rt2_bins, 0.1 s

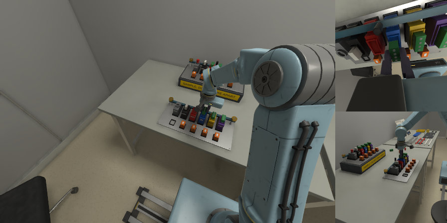R 494 229 106, 1 0 -100, 0 -100 0, 17. Base. Head 24 50. Camera 10 216 616, 59 26 -77, 41 -91 0

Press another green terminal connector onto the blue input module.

0 128 128 125 128 128 128 255 128 128 128 128 128
